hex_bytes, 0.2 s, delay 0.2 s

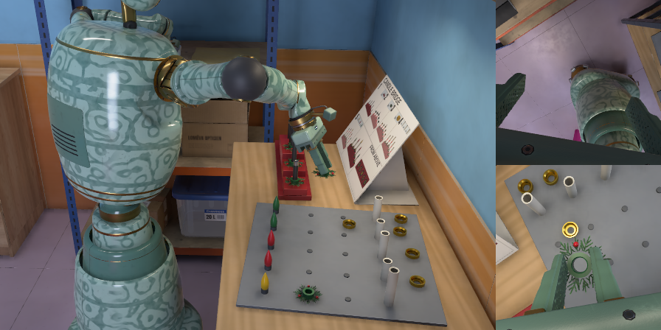R 211 661 1253, 46 87 -20, -39 -1 -92, 26. L -297 666 1891, 0 100 0, 72 0 -69, 110. Base. Camera 849, 1 47 88, 100 -1 0

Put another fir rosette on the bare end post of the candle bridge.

7BC5BD72C8477F9766D1A800800800800800800000800800800
